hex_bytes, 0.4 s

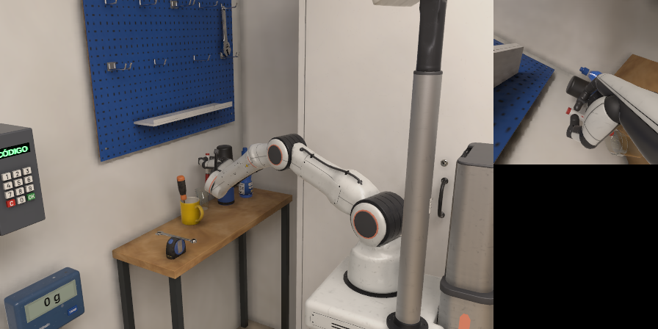R -181 533 1936, -65 -8 76, 74 15 65, 2, tips 25 49 154, 26 80 156, 9 65 89, -15 61 79, -31 59 72. Camera 762, -1 28 96, 100 2 0

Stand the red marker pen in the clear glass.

7D87D681282A84E802FFF800800800800800800800800800800800800800800800
